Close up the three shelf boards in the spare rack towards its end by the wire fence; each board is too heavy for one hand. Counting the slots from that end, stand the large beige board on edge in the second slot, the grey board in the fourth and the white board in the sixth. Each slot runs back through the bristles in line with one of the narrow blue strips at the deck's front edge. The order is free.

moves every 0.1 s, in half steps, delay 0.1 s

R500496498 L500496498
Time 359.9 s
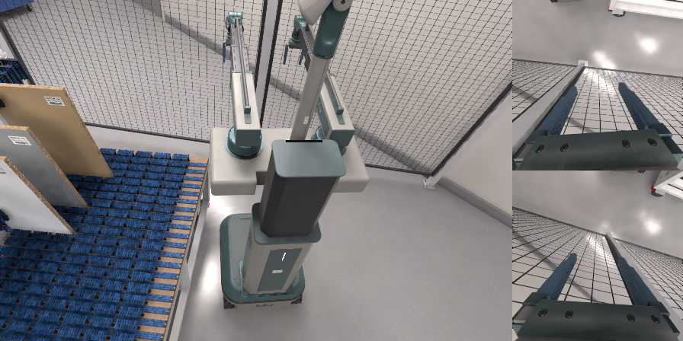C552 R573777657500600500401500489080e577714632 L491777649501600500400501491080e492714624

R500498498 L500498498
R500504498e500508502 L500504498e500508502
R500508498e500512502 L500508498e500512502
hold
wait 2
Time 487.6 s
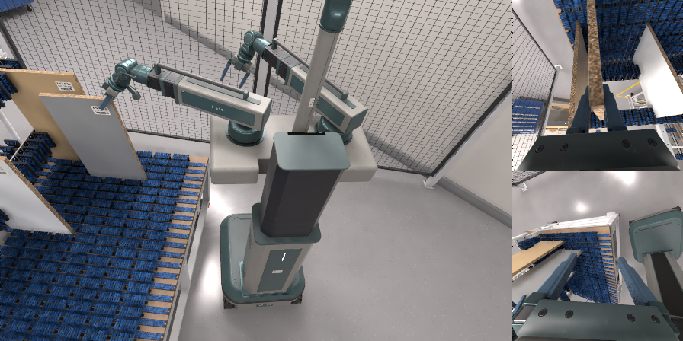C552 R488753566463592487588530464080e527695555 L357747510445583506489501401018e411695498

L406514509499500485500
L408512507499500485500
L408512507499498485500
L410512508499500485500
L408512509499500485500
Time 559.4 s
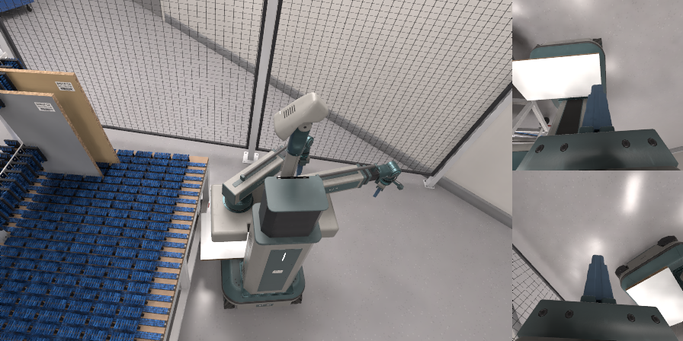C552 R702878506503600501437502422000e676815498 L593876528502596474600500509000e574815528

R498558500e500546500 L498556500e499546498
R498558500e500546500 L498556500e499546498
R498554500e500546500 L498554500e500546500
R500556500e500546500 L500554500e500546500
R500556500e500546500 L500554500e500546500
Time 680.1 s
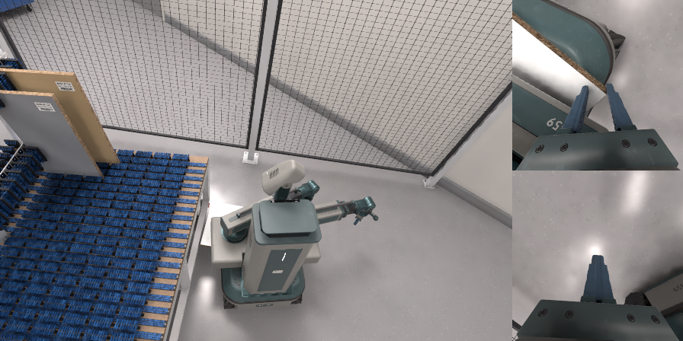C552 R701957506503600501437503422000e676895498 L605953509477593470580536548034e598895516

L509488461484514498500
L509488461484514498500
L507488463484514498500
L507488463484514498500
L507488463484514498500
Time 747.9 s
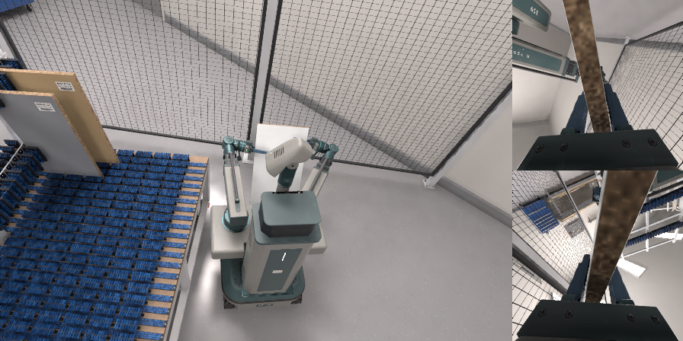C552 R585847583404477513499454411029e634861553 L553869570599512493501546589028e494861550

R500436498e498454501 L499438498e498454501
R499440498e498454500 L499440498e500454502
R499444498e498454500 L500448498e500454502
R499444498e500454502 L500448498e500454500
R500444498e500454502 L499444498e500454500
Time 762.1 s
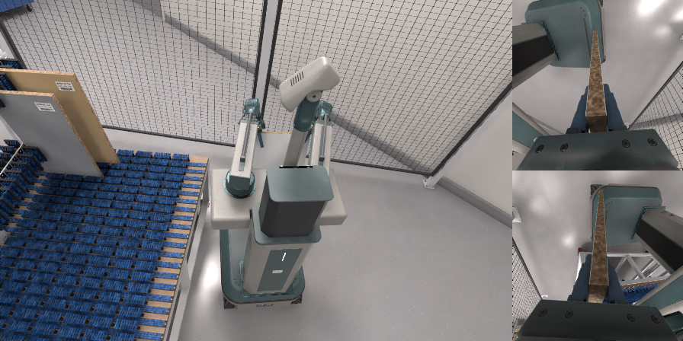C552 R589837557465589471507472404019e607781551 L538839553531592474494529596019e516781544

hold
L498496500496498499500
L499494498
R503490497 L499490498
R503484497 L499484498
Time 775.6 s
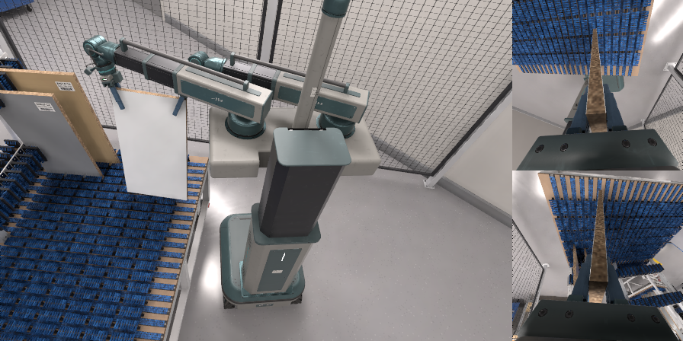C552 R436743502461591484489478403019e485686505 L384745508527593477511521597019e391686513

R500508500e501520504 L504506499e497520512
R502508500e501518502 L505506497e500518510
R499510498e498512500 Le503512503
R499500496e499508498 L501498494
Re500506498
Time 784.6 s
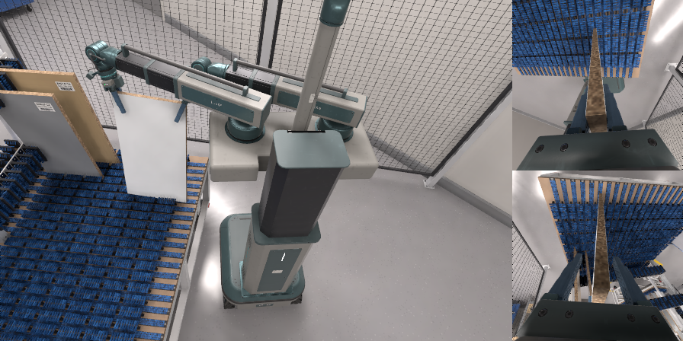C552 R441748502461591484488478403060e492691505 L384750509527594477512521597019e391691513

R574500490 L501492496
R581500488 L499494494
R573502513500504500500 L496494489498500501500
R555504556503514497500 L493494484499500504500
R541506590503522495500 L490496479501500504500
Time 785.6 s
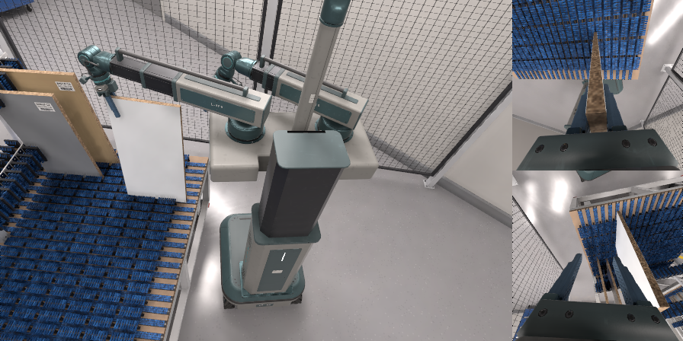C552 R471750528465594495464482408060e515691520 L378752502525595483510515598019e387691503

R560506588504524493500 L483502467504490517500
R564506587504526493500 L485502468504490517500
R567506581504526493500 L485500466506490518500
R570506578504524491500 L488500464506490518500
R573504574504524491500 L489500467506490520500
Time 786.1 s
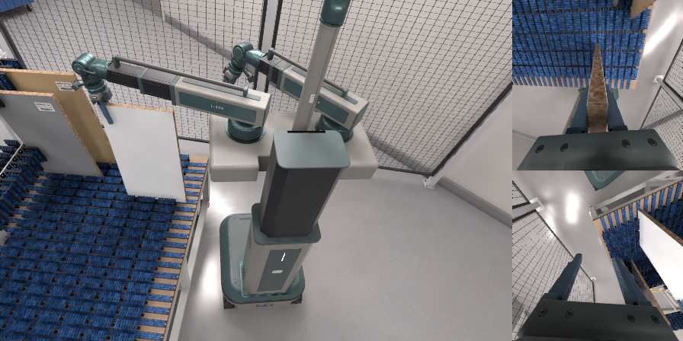C552 R486752551472596504444488418060e524691533 L373753494517598491503509600020e387691492

R577504573504524493500 L493498468506488520500
R580504570502526492500 L493498468506488520500
R583504568502526492500 L497496469506490518500
R584504563502524492500 L500494475505490515500
R587504559502524490500 L502494482503490515500
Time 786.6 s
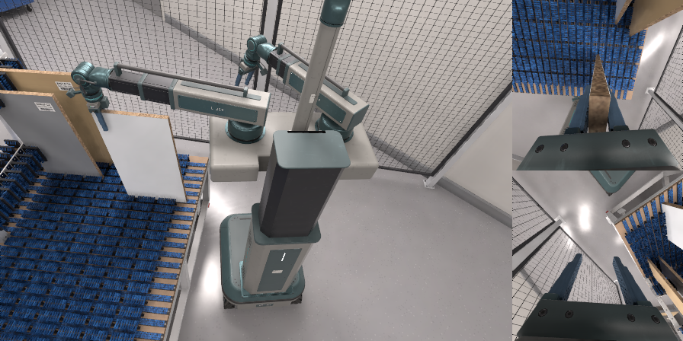C552 R506753570481598511426493433060e536691545 L370754486506600498495502600021e392691482

R591504558502526490500 L503494488
R592502554502526492500 L504500493500496508500
R573502539501520494500 L505492497
R537500517
hold
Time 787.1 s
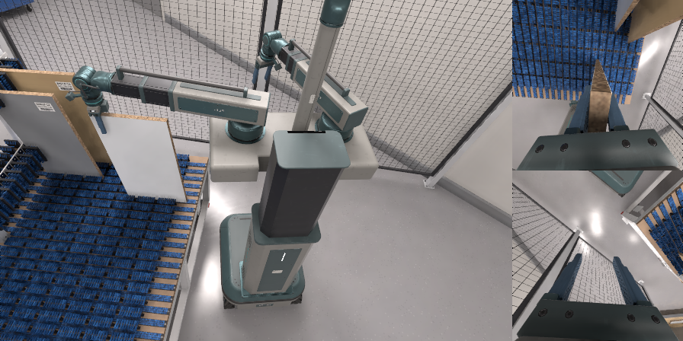C552 R527753583491599514414499449060e546691552 L370755484501600501493500600022e394691480

R504500499502500499500
hold
R502502499
L502492499500500500500
hold
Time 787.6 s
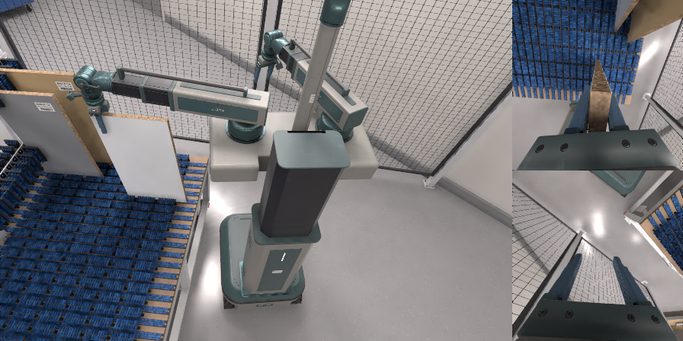C552 R527753583492599515414500449060e546691552 L370754484501600501493500600022e394691480

hold
hold
L502492499500500500500
hold
hold
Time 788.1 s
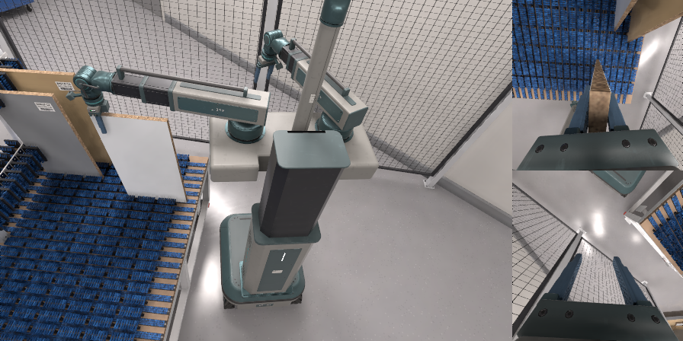C552 R527753583492599515414500449060e546691552 L370754484501600501496499600022e394691480

hold
L502492499500496500500
L502500499500498500515
L502500499500498500509
L504498499
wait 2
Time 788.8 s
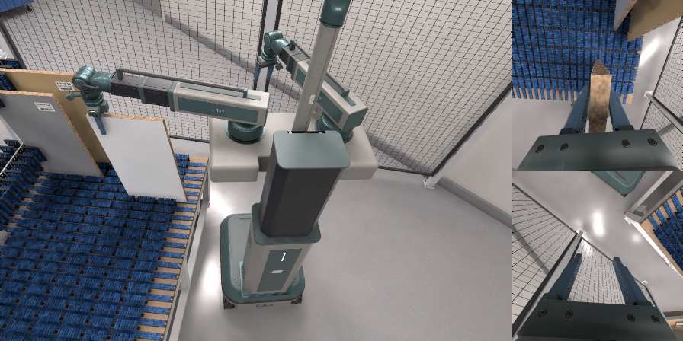C552 R527754583491598515414500449060e546692552 L370755484502600501495499600032e393692480

hold
L502496500499496504500
L502496500500494508500
L500494500499494512500
L496494499500496516500
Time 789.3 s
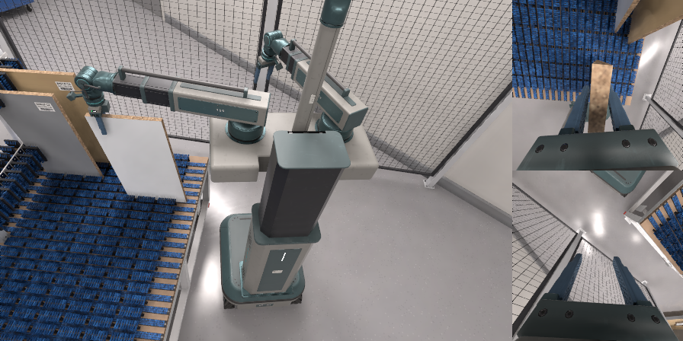C552 R527754583491598515414500449060e546692552 L370755484498600501492499600031e396692480

L492492500501500521500
L492490500502502525500
L490486500504502528500
L489482502503500530500
L487480501503500530500
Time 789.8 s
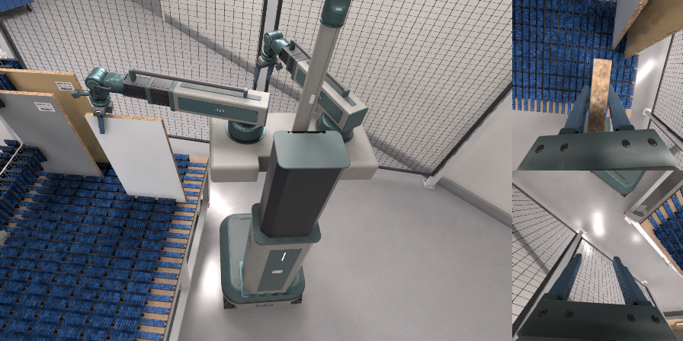C552 R527754583491598515414500449060e546692552 L367753484477597502492496600031e407692479

L487476501501502529500
L490476500502502525500
L492476500503502523500
L492478500502500519500
L496484501501500513500
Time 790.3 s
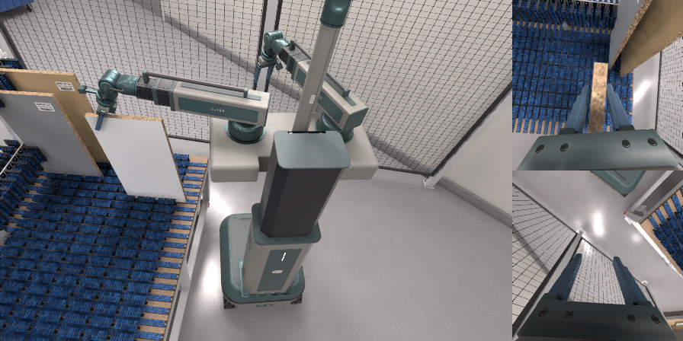C552 R527754583491598515414500449060e546692552 L363748485456589505495492600031e416692478

L498490501501500506500
hold
L502494499500500502500
L502496499500500502469
L502496499500500500500
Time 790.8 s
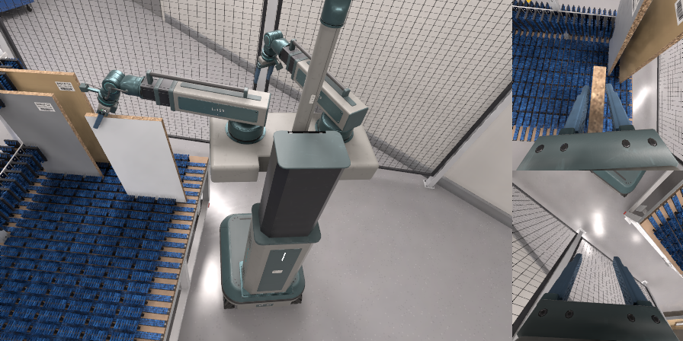C552 R527754583491598515414500449060e546692552 L363747485451587505495492600031e418692478

hold
hold
hold
hold
hold
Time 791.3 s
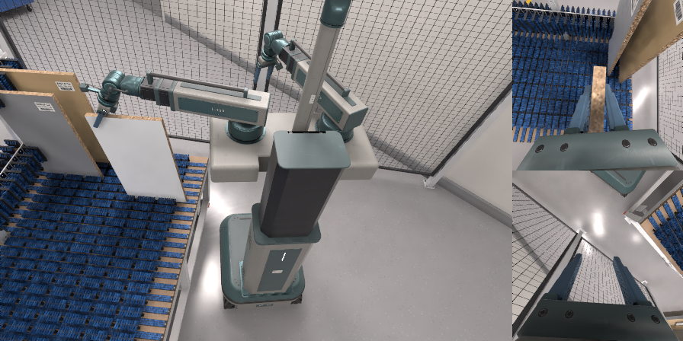C552 R527754583491598515414500449060e546692552 L363747485451587506496491600022e418692477

hold
L500496500
L494494501500498502500
L487494501
L483492502501498502500
L482492500
R504496499 L479494501502496500500
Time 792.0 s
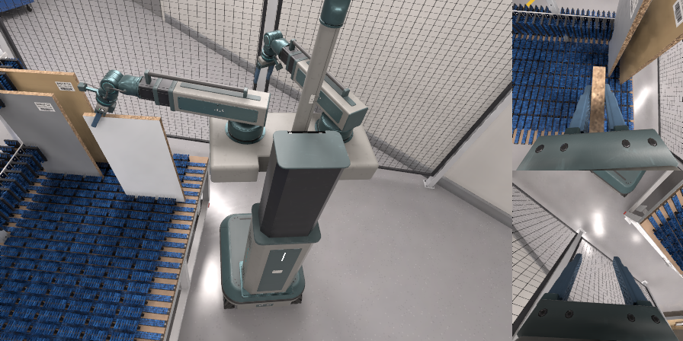C552 R527754583492599515414500449060e546692552 L359747485451587505497492600021e415692478

L473496502502496499500
L471498501501496496500
L473500502501496496500
L475500500501496496500
L481500502
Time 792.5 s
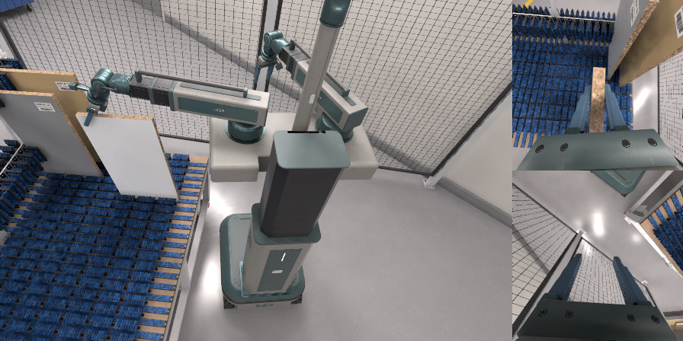C552 R527754583491599515414500449060e546692552 L352747486453588505496492600022e405692479

L487500501500496498500
L496498499
hold
hold
hold
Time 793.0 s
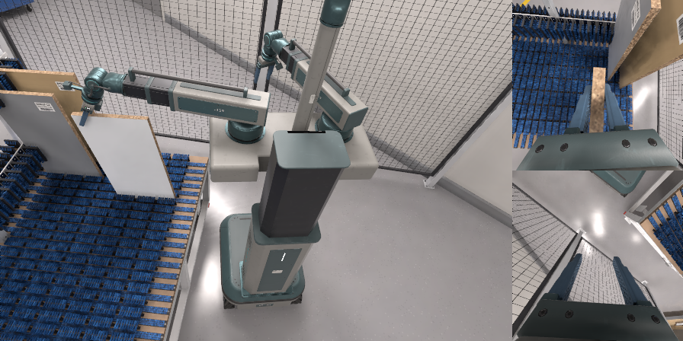C552 R527754583491599515414500449060e546692552 L349747486453588505496492600022e403692479

hold
hold
L507498497
L509498498
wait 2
L504498499
L498498500500496498500
L490500500
L482500500501496496500
L473502502501496496500
L469502501501496494500
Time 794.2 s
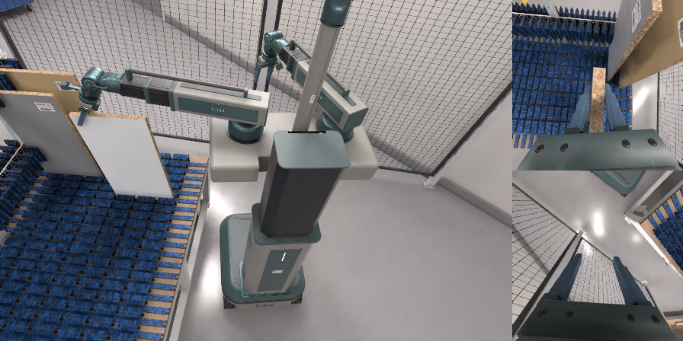C552 R527754583491598515414500449060e546692552 L346748487455589505495492600022e399692480

L460504503501496494500
L456504502499496494500
L450504505500496492500
L448504504500496492500
L444506503500496492500
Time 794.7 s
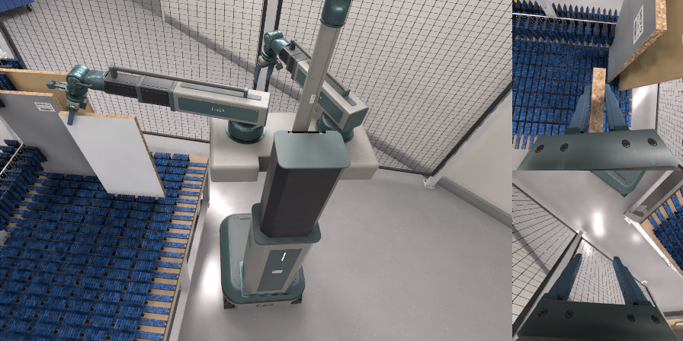C552 R527754583491598515414500449060e546692552 L334749488460591504494493600022e384692481

L444506503500496492500
L442506503500496490500
L441506505500496490500
L437506504500496490500
L437506504500496490500
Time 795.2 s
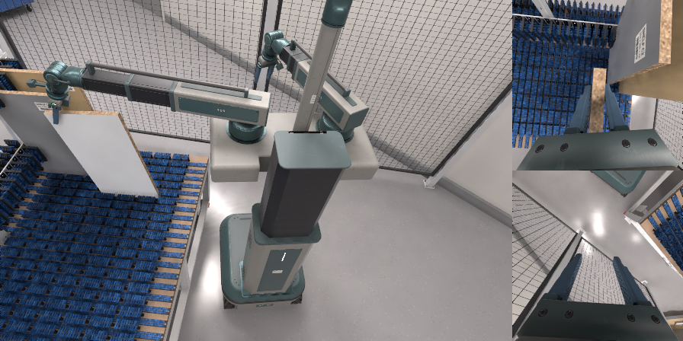C552 R527754582491598515414500449060e546692552 L320751489467594504493494600022e364692483

L439506504498496489500
L439506504498496489500
L439504504498496489500
L442502503500496490500
L446500504499496487500
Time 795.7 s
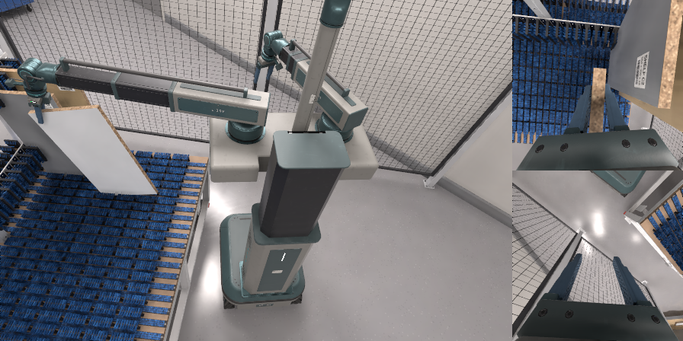C552 R527754583491598515414500449060e546692552 L304754491477597503493496600022e343692486

L452500503499496485500
L456500502499496485500
L465500500499496485500
L475498500497496485500
L484498500499496487500
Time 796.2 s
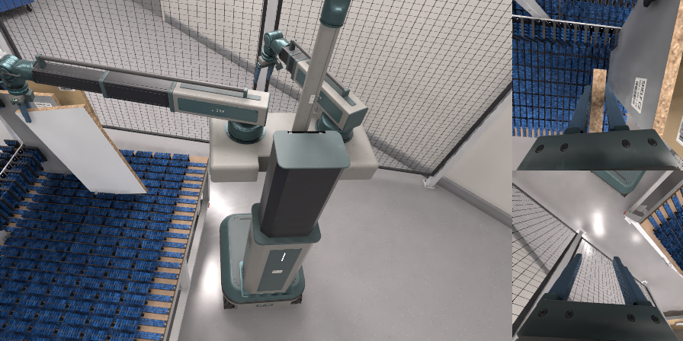C552 R527754583491598515414500449060e546692552 L294755492489599501492498600022e325692487

L492496500
L499494498499496496500
L502494499
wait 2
L500494498500496502500
L500494498501496506500
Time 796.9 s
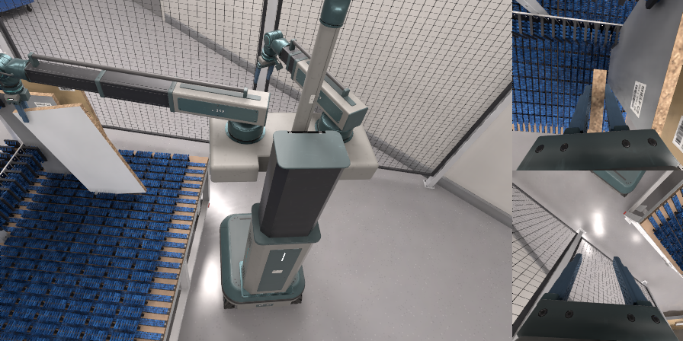C552 R527754583491598515414500449060e546692552 L293755492492600501492498600022e322692488

L498492500500496508500
L496492499500496510500
L496492499500496510500
L499492498502496511500
L497492497500496510500
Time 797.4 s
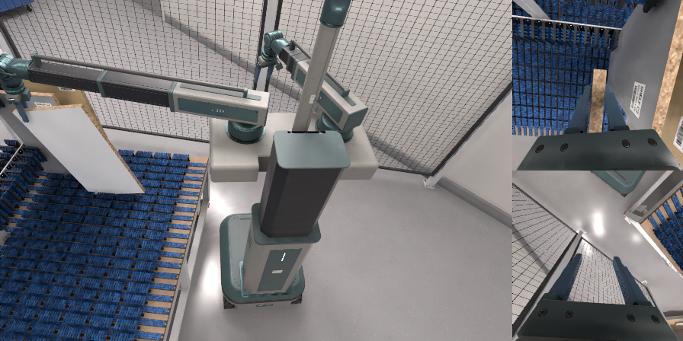C552 R527754583491598515414500449060e546692552 L292754492487599502491497600022e326692487

L496492499500498510500
L496492499500496508500
L500492498501496506500
hold
L502492499500496502500
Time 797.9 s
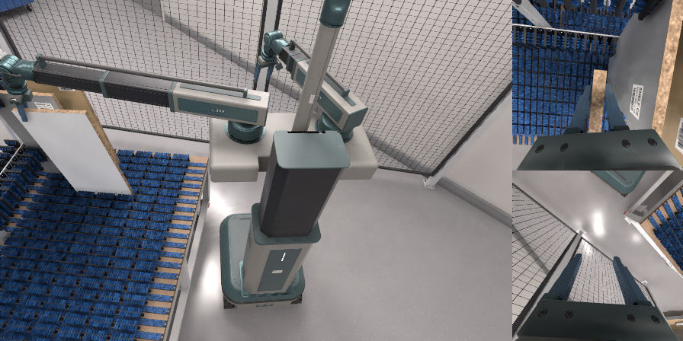C552 R527754583491598515414500449060e546692552 L291754493479598503492496600022e329692487

L507490497499496504500
L505490497
L505490497501496506500
L503490497
hold
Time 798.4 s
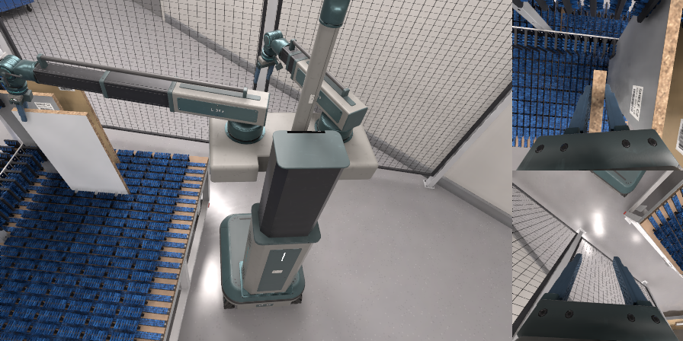C552 R527754583491598515414500449060e546692552 L291754493477597503492495600022e330692487

L503490497499496504500
hold
hold
L504492499500500500500
hold
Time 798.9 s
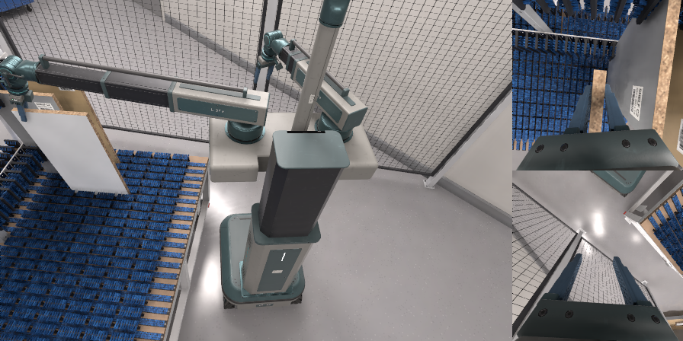C552 R527754583491598515414500449060e546692552 L291753492476597503492495600022e331692487

hold
hold
L504492499500498500528
hold
hold
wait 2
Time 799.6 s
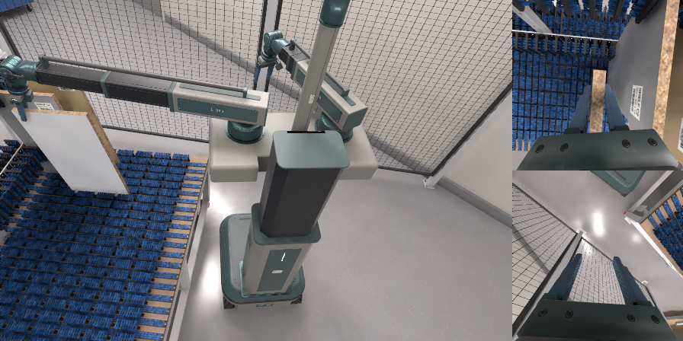C552 R527754583491598515414500449060e546692552 L291753493476597503493495600036e331692487

hold
hold
L507494497501498504500
L515490497502496511500
R502498499 L528484496502498519500
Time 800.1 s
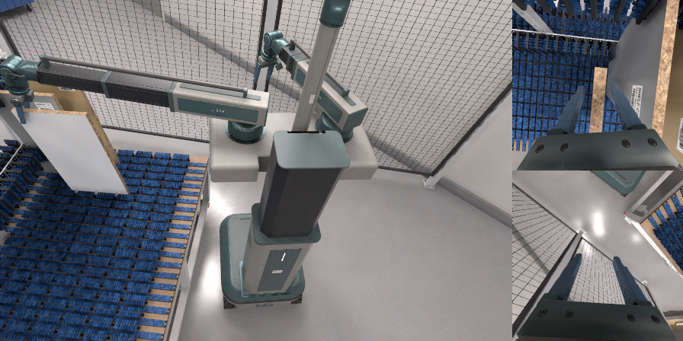C552 R527754583491598515414500449060e546692552 L292753492473596503491494599050e334692486

L536478496501500523500
L543474493502500527500
L546470494503500530500
L550466495503502530500
L552462496501502531500
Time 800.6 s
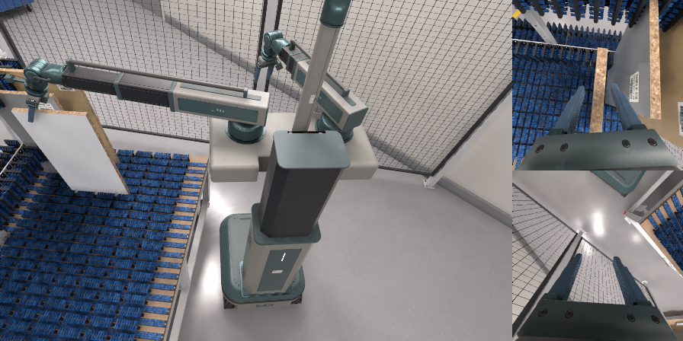C552 R527754582491598515414500449060e546692552 L303747491451587505493490599050e358692484

L555458494501502531500
L555456494501502531500
L557454493501502529500
L559452493501502529500
L563448494501502531500
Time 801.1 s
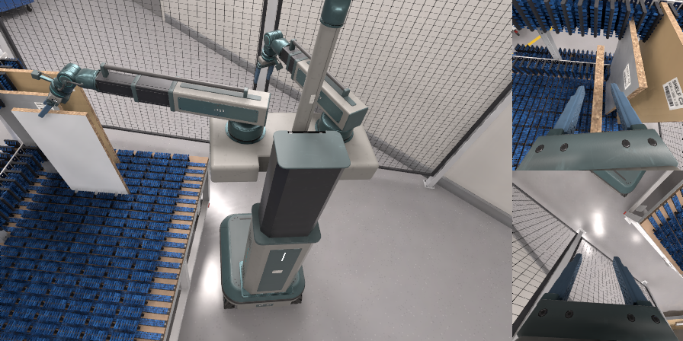C552 R527754583491598515414500449060e546692552 L317736490430571507498488599050e386692481

L565446494501502531500
L567444493501504531500
L569444493499504531500
L582456492497502522500
L592474491497502514500
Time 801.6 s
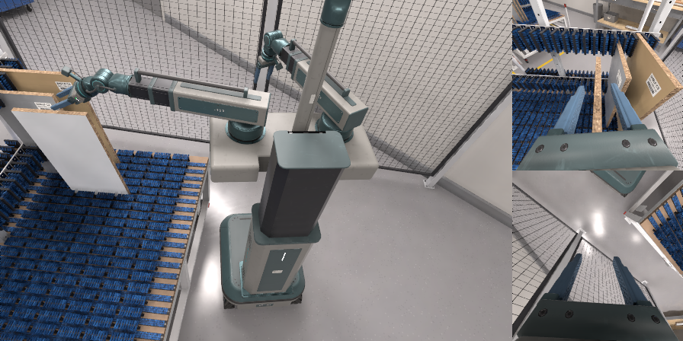C552 R527754582491598515414500449060e546692552 L335724488414551509503489599050e413692478

L591486490
L580494492501500502500
L552496496531482497500
L521498497569460493500
L502498499594448491500
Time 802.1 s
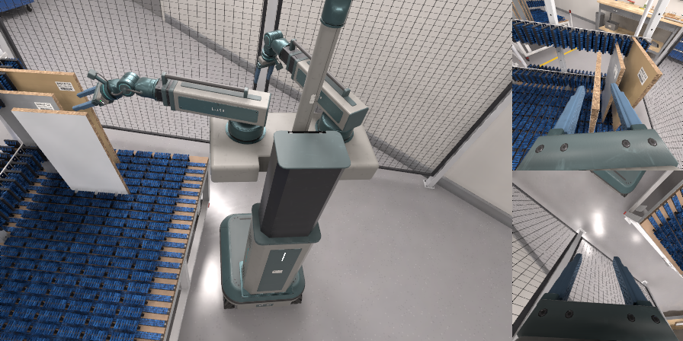C552 R527754582491598515414500449060e546692552 L351723486413549508490467594050e430692477

L500498500601446490500
L502498499601444490500
L502498499601444490500
L502498499601444490500
L502498499601444490500
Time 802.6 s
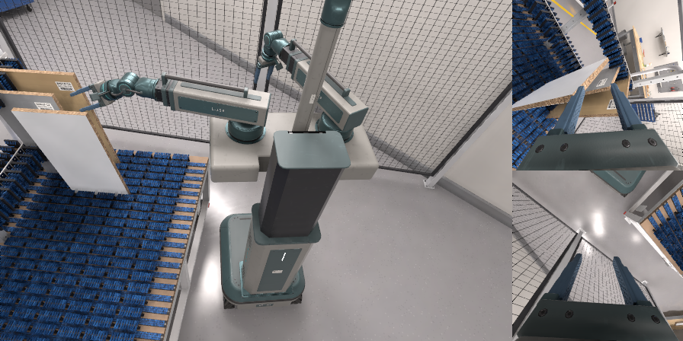C552 R527754582491598515414500449060e546692552 L351723486413549509453414519050e430692476

L502498499601444490500
L502498500601444490500
L502498500601444490500
L502498500601444490500
L502498499601444490500
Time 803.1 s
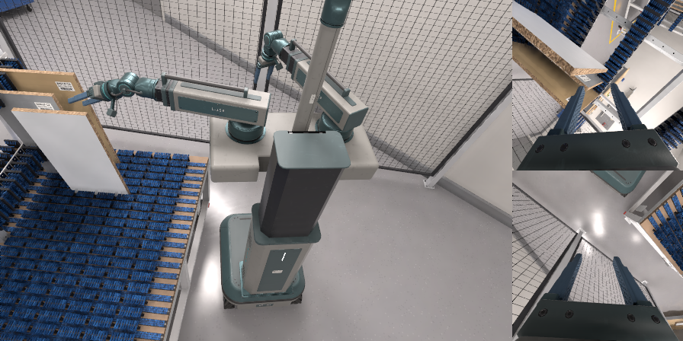C552 R527754582491598515414500449060e546692552 L351723486413549509462446425050e429692476

L502498499599444490506
L511512498575456485500
L521530497544472479500
L530538497518486475500
L533540497505494477500
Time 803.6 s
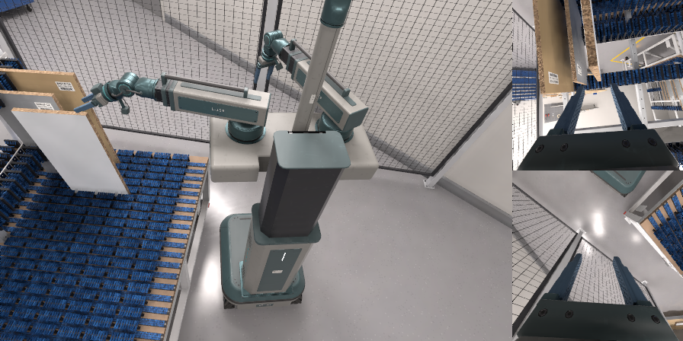C552 R527754582491598515414500449060e546692552 L354728486419557508489499401056e429692476

L530534497499500479500
L526528496498500483500
L517516496498500489500
hold
hold
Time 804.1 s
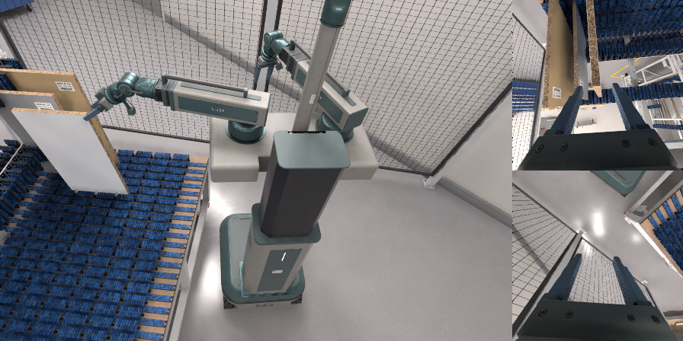C552 R527754582491598515414500449060e546692552 L359734485426567508490500401056e430692476

hold
hold
hold
L500498500
hold
L500498500
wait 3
R502502499 L502500499
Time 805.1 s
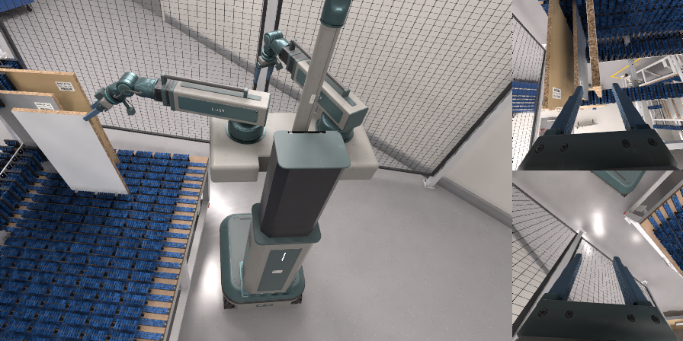C552 R527754582491598515414500449060e546692552 L359734485426567508490500401056e429692476

R502508499e500510500 L502506499e500510500
R502518500e500520500 L502516500e500520500
R502526500e500528502 L502526500e500528500
R502534500e500536500 L502534500e500536500
R502542499e500540502 L502542499e498540500
